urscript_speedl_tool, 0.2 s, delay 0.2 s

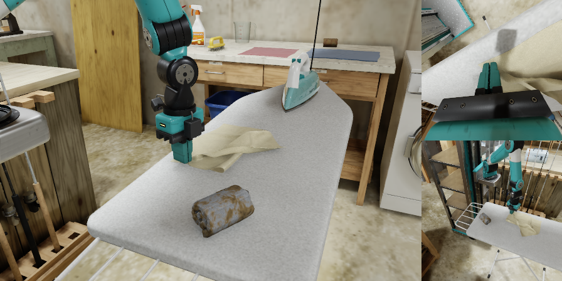R -69 338 670, 0 100 -1, 68 0 74, 1. Camera 1231, -1 41 91, 100 2 0

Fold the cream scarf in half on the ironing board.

speedl(in_tool([0.000, -0.037, 0.001, 0.00, 0.00, 0.00]), a=5)
rq_move(179)
